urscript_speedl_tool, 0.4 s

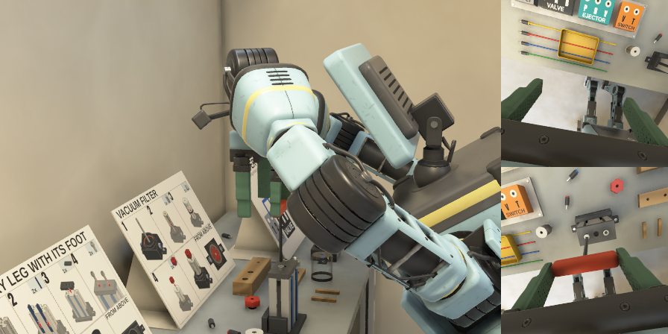R 57 395 1449, -4 100 -4, 27 5 96, 84. L 2 294 1118, 0 100 0, 27 0 96, 110. Base. Camera 679, 0 21 98, 100 2 0

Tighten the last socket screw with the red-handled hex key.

speedl(in_tool([0.001, -0.005, 0.001, 0.02, -0.01, -0.56]), a=5) # right
rq_move(83) # right
speedl(in_tool([0.000, 0.000, 0.000, 0.00, 0.00, 0.00]), a=5) # left
rq_move(0) # left
set_base([0.000, 0.000, 0.000])
